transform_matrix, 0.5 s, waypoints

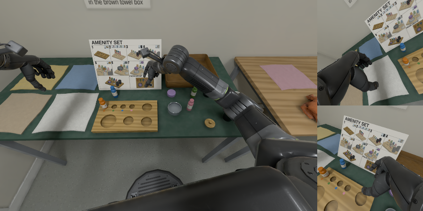R 531 -48 198, 3 47 -88, 100 -4 1, 37, tips 15 11 125, 15 83 126, 6 43 74, -10 40 66, -21 39 59. L 511 336 274, -1 0 -100, -100 8 1, 57, tips 15 -11 125, 21 -83 126, 4 -83 125, -12 -84 122, -28 -85 109. Base. Head -12 52. Camera 74 -14 594, 59 -13 -80, -21 -98 1
right matrix: 0.031 0.999 0.028 0.531 0.882 -0.040 0.469 -0.048 0.470 0.010 -0.883 0.198; gripper: 0.037; thumb: 0.015 0.011 0.125; index: 0.015 0.083 0.126; middle: 0.006 0.043 0.074; ring: -0.010 0.040 0.066; little: -0.021 0.039 0.059
left matrix: -0.081 -0.997 -0.007 0.511 -0.997 0.081 -0.003 0.336 0.003 0.007 -1.000 0.274; gripper: 0.057; thumb: 0.015 -0.011 0.125; index: 0.021 -0.083 0.126; middle: 0.004 -0.083 0.125; ring: -0.012 -0.084 0.122; little: -0.028 -0.085 0.109
base: 0.000 0.000 0.000
head: -0.209 0.909

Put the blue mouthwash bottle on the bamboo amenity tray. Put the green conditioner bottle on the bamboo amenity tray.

right matrix: -0.008 1.000 -0.001 0.539 0.995 0.008 0.100 -0.252 0.100 0.000 -0.995 0.192; ring: -0.010 0.040 0.065
left matrix: -0.137 -0.991 0.002 0.601 -0.991 0.137 -0.001 0.210 0.001 -0.002 -1.000 0.191; index: 0.021 -0.082 0.126
